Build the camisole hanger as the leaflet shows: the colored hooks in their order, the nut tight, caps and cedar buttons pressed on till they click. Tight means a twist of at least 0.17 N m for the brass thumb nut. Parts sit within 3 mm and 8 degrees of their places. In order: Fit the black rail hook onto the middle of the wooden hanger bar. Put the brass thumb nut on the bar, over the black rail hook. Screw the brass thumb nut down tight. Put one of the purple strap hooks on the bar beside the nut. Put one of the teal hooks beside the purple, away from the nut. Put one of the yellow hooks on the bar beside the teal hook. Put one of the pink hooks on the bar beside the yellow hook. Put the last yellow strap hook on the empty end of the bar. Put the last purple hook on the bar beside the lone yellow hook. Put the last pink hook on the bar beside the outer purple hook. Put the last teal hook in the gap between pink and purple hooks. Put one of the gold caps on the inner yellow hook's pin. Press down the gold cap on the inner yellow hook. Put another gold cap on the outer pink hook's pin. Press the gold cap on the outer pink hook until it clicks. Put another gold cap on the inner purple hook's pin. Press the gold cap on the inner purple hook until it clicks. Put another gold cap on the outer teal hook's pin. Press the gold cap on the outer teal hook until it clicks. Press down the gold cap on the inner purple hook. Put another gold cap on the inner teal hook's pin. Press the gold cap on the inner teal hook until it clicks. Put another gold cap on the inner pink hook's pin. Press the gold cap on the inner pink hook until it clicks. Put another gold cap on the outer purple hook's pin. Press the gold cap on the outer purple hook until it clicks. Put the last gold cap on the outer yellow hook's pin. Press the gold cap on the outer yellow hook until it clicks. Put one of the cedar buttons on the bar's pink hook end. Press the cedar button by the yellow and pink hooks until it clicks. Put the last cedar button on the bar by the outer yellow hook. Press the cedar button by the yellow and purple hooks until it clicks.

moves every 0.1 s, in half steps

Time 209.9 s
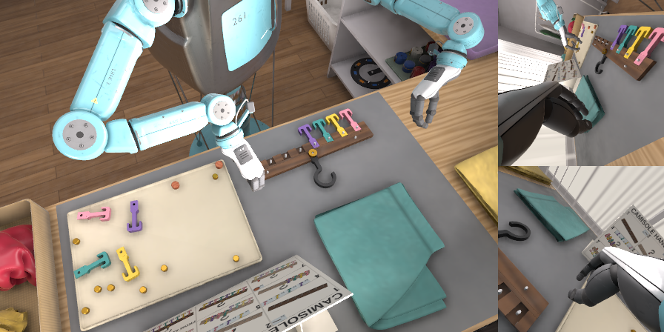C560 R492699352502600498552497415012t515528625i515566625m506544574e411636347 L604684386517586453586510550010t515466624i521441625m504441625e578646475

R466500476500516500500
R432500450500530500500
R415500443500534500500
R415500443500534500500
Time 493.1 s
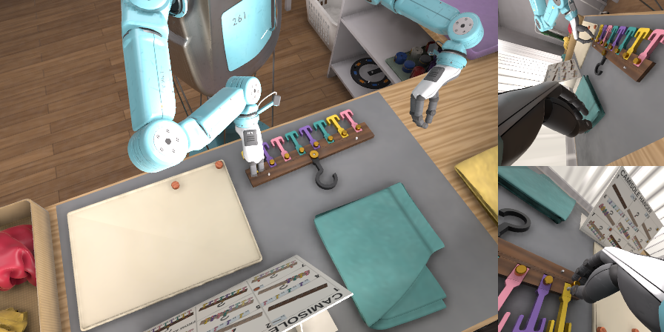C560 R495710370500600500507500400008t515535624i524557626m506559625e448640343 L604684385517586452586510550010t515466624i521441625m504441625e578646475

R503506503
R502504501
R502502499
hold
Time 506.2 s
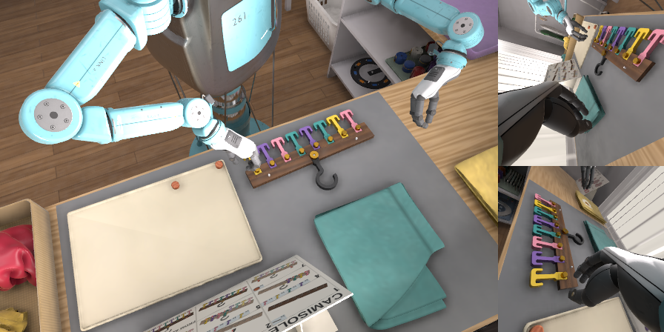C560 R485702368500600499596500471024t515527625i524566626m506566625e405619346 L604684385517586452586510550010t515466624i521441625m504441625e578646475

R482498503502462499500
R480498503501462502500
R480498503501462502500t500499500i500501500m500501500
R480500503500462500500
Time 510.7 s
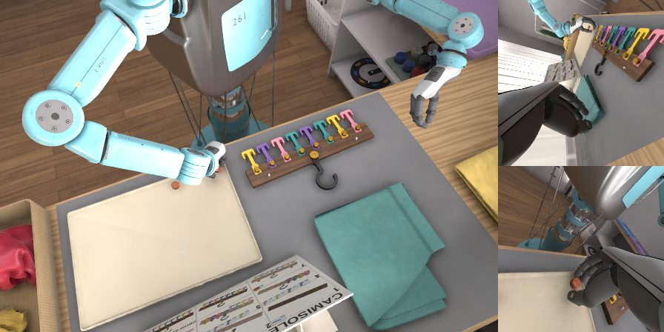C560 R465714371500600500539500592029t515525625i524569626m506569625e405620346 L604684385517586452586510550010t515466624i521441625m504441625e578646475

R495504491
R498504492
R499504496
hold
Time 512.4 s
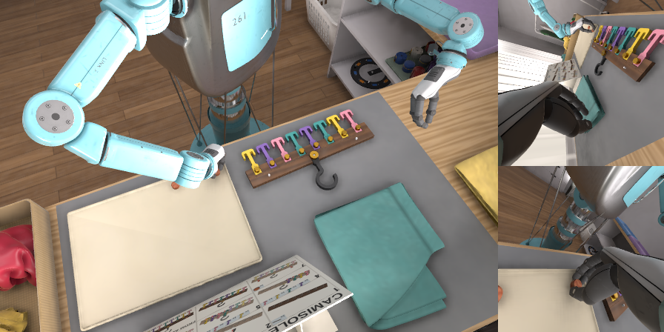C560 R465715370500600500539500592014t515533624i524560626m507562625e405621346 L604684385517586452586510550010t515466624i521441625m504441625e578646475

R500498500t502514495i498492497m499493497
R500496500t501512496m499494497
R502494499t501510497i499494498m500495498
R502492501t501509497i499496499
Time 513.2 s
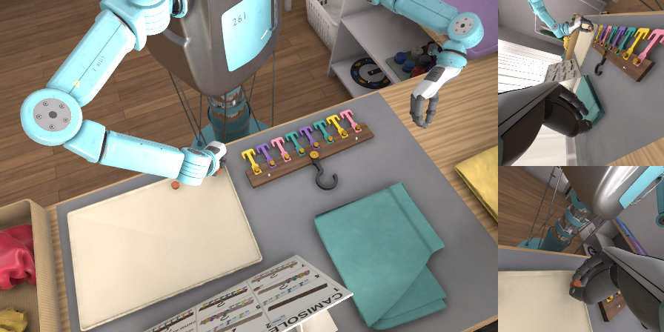C560 R467712370500600500539500592013t516533624i523558626m506563625e405620346 L604684385517586452586510550010t515466624i521441625m504441625e578646475

R516490504i500498499
R520490505e516494491
R524488506t499507498
R531488506
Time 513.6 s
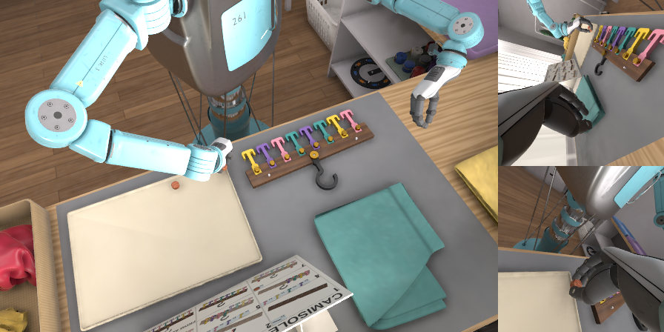C560 R471710371500600500539500592013t516533624i524558625m506563625e408619345 L604684385517586452586510550010t515466624i521441625m504441625e578646475

R534490509500504500500
R538490510500510500500
R543488511500516500500
R547488512500522500500
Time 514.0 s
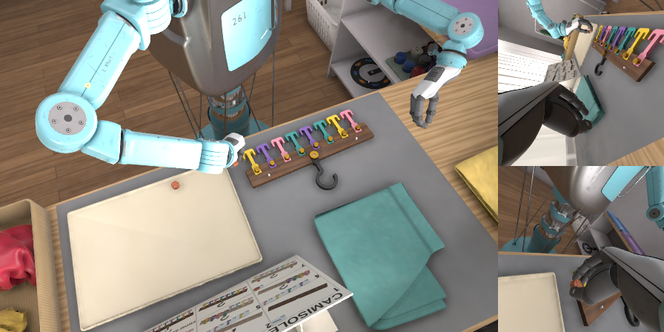C560 R480707374500600500547500588013t515533624i524558625m506563625e413620343 L604684385517586452586510550010t515466624i521441625m504441625e578646475

R552490515500528500500
R556490515499534498500
R560490514499536498500
R562490514500538500500
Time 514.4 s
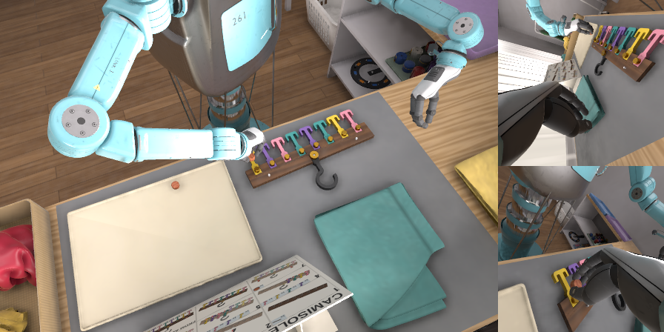C560 R490706376500600499565500576013t515533624i524558625m506563625e418620341 L604684385517586452586510550010t515466624i521441625m504441625e578646475

R567492517502538499500
R570494520502538499500
R572494519500538500500
R572494519500538500500
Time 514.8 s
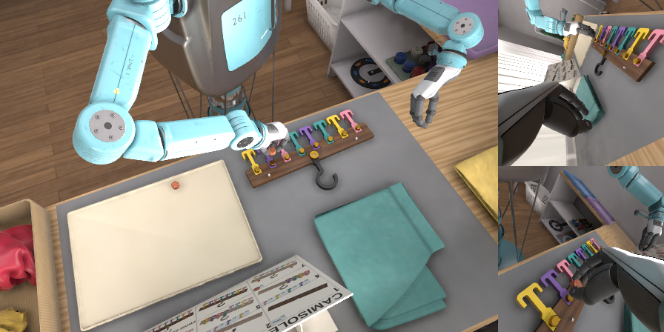C560 R507704380499600500585501553013t515533624i524558625m506563625e429622339 L604684385517586452586510550010t515466624i521441625m504441625e578646475

R574494519499540498500
R576496518499540498500
R578498518499540498500
R578498518499540498500
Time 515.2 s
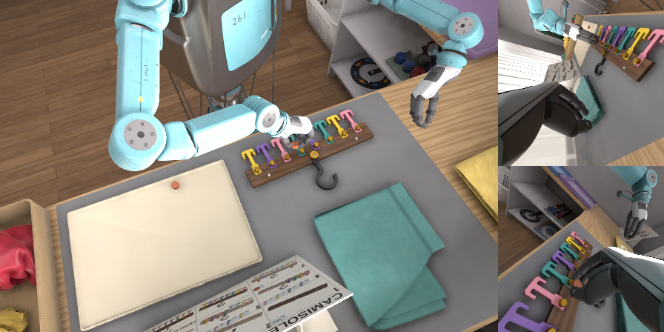C560 R522703384500600500595500530013t515533624i524558625m506563625e441631339 L604684385517586452586510550010t515466624i521441625m504441625e578646475

R576500518500540500500
R573502517500538500500e570536522
R571504515500538500500
R569504516499538498500
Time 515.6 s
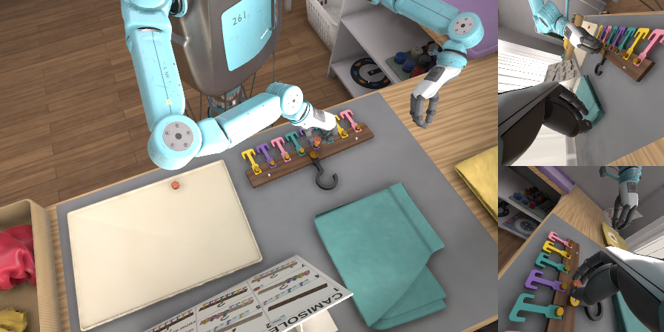C560 R538703387500600500600500502013t515533624i524558625m506563625e456639344 L604684385517586452586510550010t515466624i521441625m504441625e578645475

R567504517499538498500
R563504516500538500500
R556504513498538501500
R551506513498538501500e559520542
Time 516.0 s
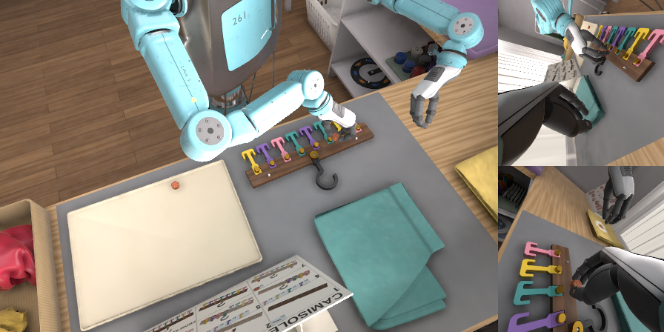C560 R553704391500600500596500471013t515533624i524558625m506563625e470646352 L604684385517586452586510550010t515466624i521441625m504441625e578646475

R549506511499538498500
R544508510499538498500
R538510510500538500500
R536508509500538500500
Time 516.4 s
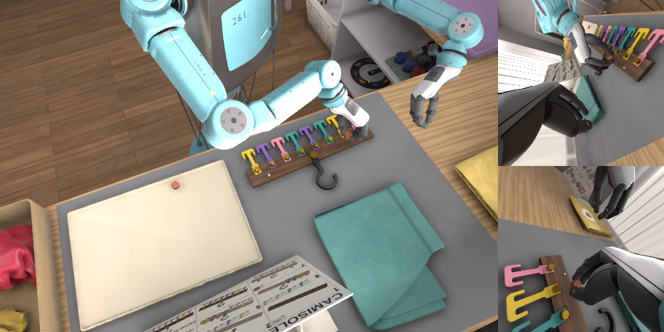C560 R562706393500600501584500445013t515533624i524558625m506563625e481650361 L604684385517586452586510550010t515466624i521441625m504441625e578645475

R531508508498538501500
R526508505498536501500e539506543
R520510505500534500500
R518508503499534498500
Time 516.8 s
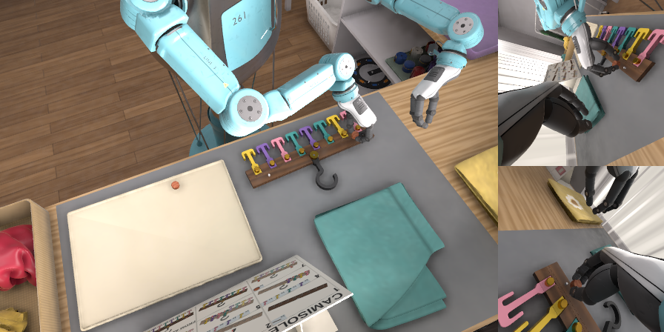C560 R567708394500600501566501425013t515533624i524558625m506563625e489652371 L604684385517586452586510550010t515466624i521441625m504441625e578646475

R514508504499528498500
R512508505500522500500
R507508502500516500500
R504506501498508501500
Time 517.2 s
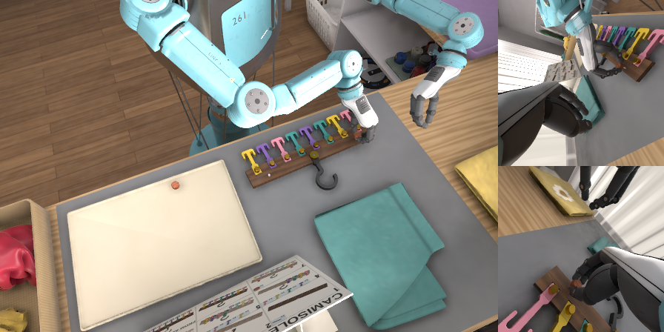C560 R569710395500600501554500416013t515533624i524558625m506563625e493653377 L604684385517586452586510550010t515466624i521441625m504441625e578646475

R504506499498504501500
R502506501
Rt499506499i500499500
R500502500
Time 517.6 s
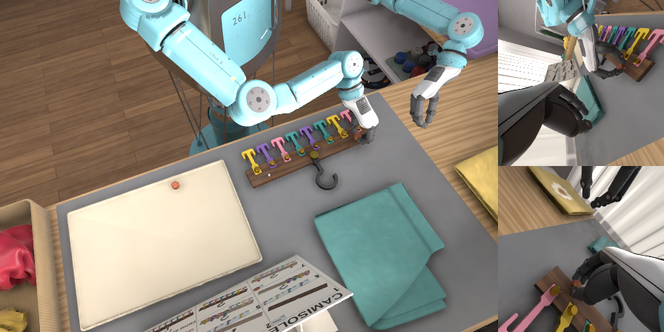C560 R570711395500600500553500415013t515532624i524558625m506563625e493654379 L604684385517586452586510550010t515466624i521441625m504441625e578646475

hold
Rt499504499i500501500m500495498
hold
R501502502
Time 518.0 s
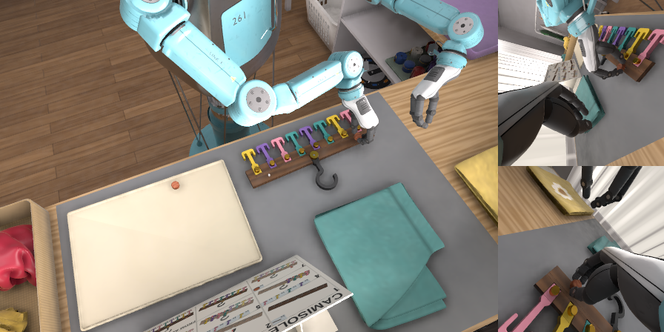C560 R570711395500600500553500415014t515532624i524559625m506563625e493654379 L604684385517586452586510550010t515466624i521441625m504441625e578646475

R499508502i499498499m500496498
R499510502t499502499m500497499
R498508501t499503499
R500506500i500499500
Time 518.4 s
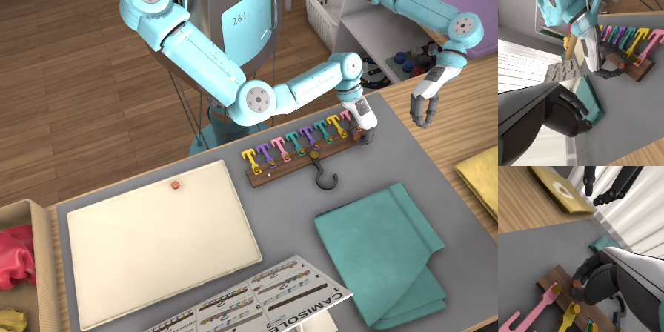C560 R570712395500600500553500415014t514531624i523558625m506562625e493654379 L604684385517586452586510550010t515466624i521441625m504441625e578646475

R500506500t500505499
Rm500496499
R500502500
hold
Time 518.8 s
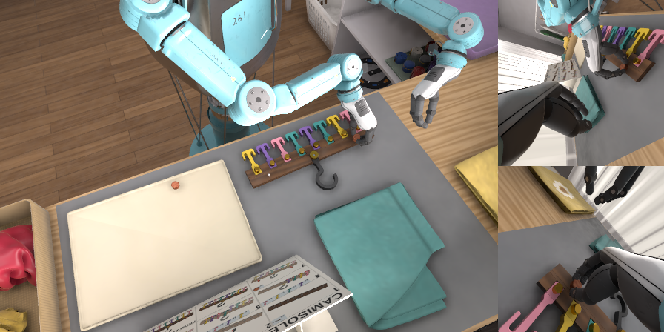C560 R570713395500600500553500415014t514531624i524558625m506562625e493655380 L604684385517586452586510550010t515466624i521441625m504441625e578646475

hold
Rt500504499m500497499
Rt500501500m500499500
Rt500499500i500501500m500501500
Rt500499500i500502500m500501500
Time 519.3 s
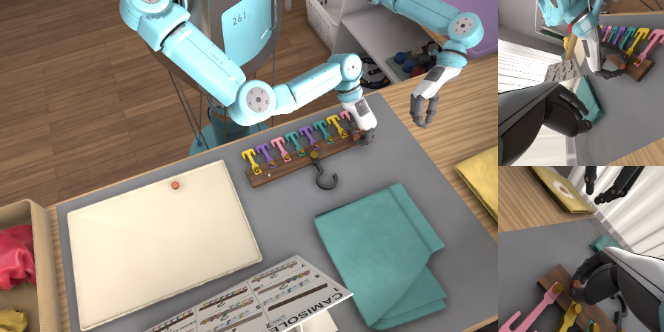C560 R570713395500600500553500415015t514531625i524558625m506563626e493655380 L604684385517586452586510550010t515466624i521441625m504441625e578646475

Rt500498500i500503500m500502500
Rt500497500i500503500m500503500
Ri500503500m500503500
Ri500504500m500501500
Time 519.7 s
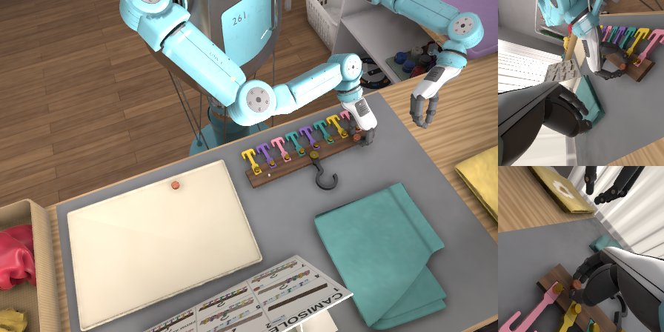C560 R570713395500600500553500415021t514528625i524562625m506566626e493655380 L604684385517586452586510550010t515466624i521441625m504441625e578646475

Rt501500500i500504500
hold
hold
R500494500
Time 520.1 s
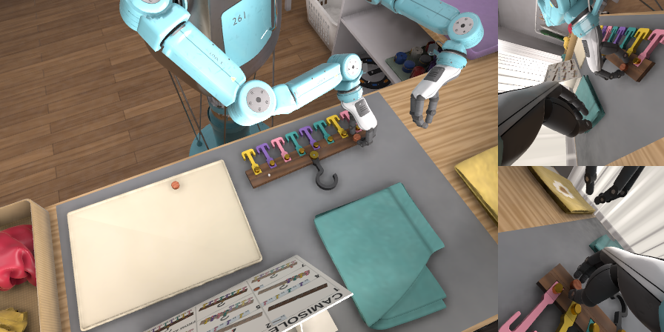C560 R570713395500600500553500415023t515528625i524565625m506566626e493655380 L604684385517586452586510550010t515466624i521441625m504441625e578646475

R498488501
R498484499
R499486498
R500490500
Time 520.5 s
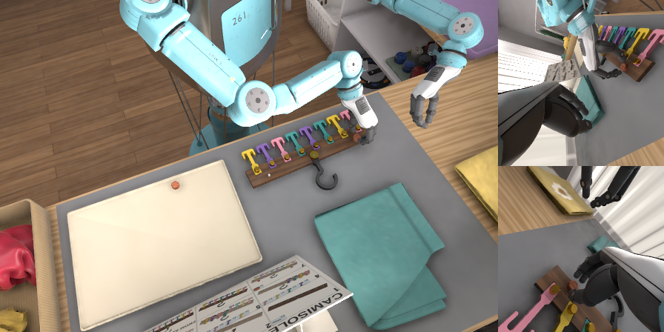C560 R569710395500600500553500415023t515528625i524566625m506566626e493654379 L604684385517586452586510550010t515466624i521441625m504441625e578646475

hold
hold
Rt500504500i500498500m500497500
Rt500506500i500496500m500494500
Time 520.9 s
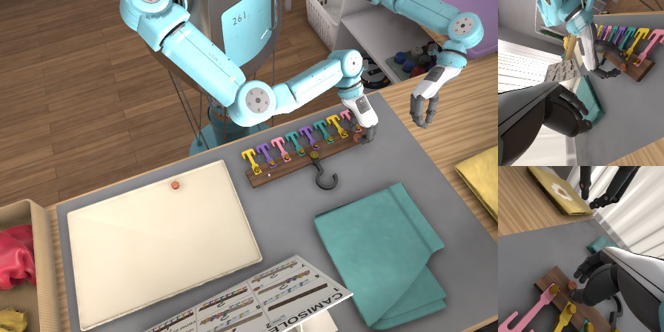C560 R569710395500600500553500415020t515529625i524565625m506564626e493654378 L604684385517586452586510550010t515466624i521441625m504441625e578646475

Rt500506500
Rt500505500i500496501m500494500
Rt500505500i500496501m500494500
Rt500505500i500495500m500494500
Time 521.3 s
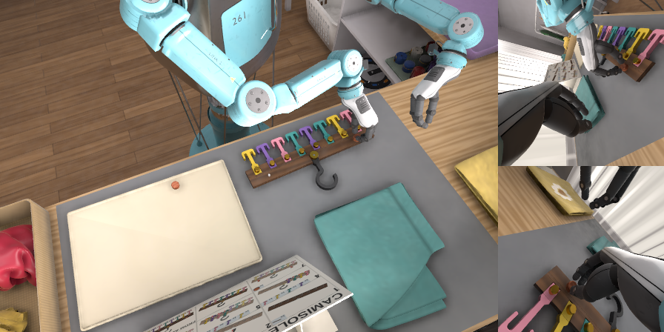C560 R569710395500600500553500415007t515536625i524560626m506557626e493654378 L604684385517586452586510550010t515466624i521441625m504441625e578646475

Rt500505500i500493500m500494500
Rt500505500i500493500m500495500
Rt500505499i500493499
R500504500t500506498i499495498m500496498
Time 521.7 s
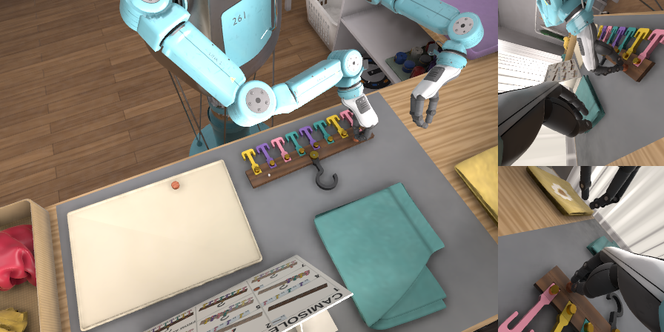C560 R569710395500600500553500415000t515541625i524553626m506552626e493654378 L604684385517586452586510550010t515466624i521441625m504441625e578646475

R500510500t501513495i498494497m499493496
R500512500t502519493i498492497m499491495
R500512500t502519492i498491496m499491495
R498514499e500498500
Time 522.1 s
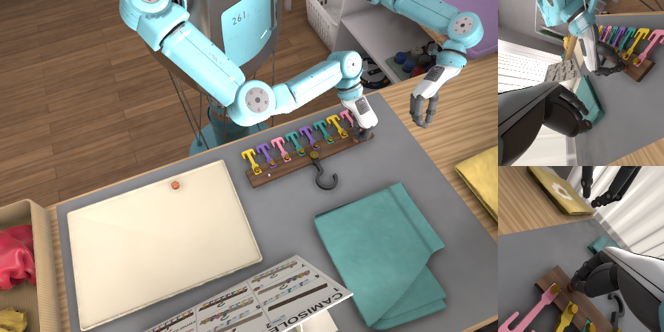C560 R569711395500600500553499415000t515544624i524550625m506550625e493654379 L604684386517586452586510550010t515466624i521441625m504441625e578646475

R498520499
R499524498
R499528498
R498530499
hold
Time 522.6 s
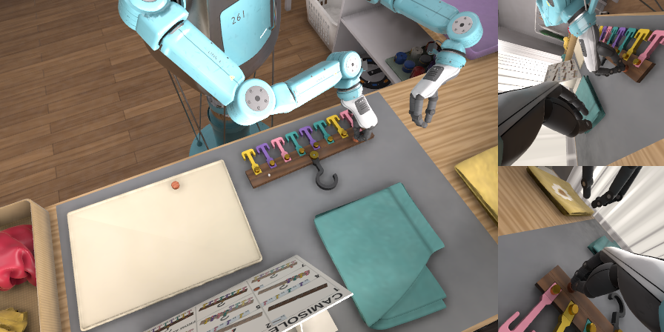C560 R569711395501600500553499415000t515544623i524550625m507549624e493654379 L604684386517586452586510550010t515466624i521441625m504441625e578645475

hold
R498520499t502516493i498493497m499492496
R498512499t502516494
R498504501t502515494m499493496
R498496501i498494498m499493497
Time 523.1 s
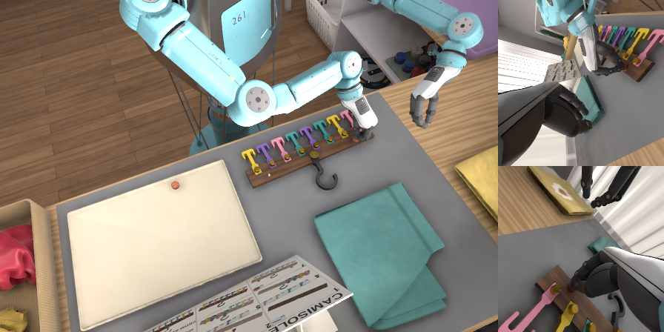C560 R569711395500600500553500415000t515545623i524550625m507550625e493654379 L604684385517586452586510550010t515466624i521441625m504441625e578645475

Rt501507497i499499499m499499498
R500496500t500493500i500508500m500509500
Rt499483501i501514500m500514500
Rt499483501i502513500
